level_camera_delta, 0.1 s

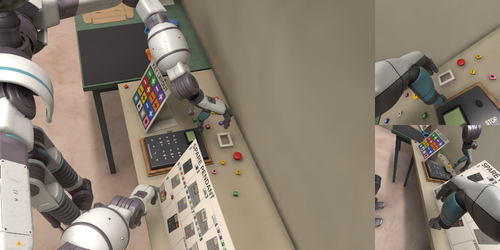R -136 1217 699, 2 100 6, 37 -6 93, 70, tips 21 13 153, 30 103 155, 6 104 155. L 125 1214 1097, 1 100 1, -98 1 -20, 84, tips 22 -7 153, 29 -111 155, 6 -113 154. Base. Camera 2094, 1 74 67, 100 -1 0

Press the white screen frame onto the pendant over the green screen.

R500500500t500500500i500500500m500500500 L538531504500503500488t500495500i500505500m500507500 B500500500
